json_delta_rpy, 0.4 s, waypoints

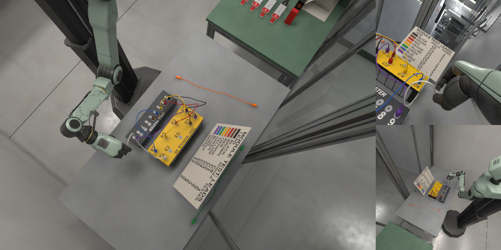R 274 -521 203, 33 1 -94, 92 -24 32, 0, tips 18 44 147, 22 70 149, 8 54 75, -14 52 67. Base. Camera 588 -561 1289, -6 21 -98, 96 29 0

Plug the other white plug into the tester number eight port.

{"arm": {"position": {"x": 4.9, "y": 59.4, "z": 3.0}, "rotation": {"roll": 16.5, "pitch": 0.8, "yaw": -3.9}, "thumb": {"thumb_x": 7.0, "thumb_y": 31.0, "thumb_z": -14.0}, "index": {"index_x": 5.1, "index_y": -31.0, "index_z": -15.0}, "middle": {"middle_x": 0.0, "middle_y": 0.0, "middle_z": 0.1}, "ring": {"ring_x": 0.0, "ring_y": 0.7, "ring_z": -0.3}}, "base": {"forward": 0.2, "left": 0.0, "turn_left": 0.0}}
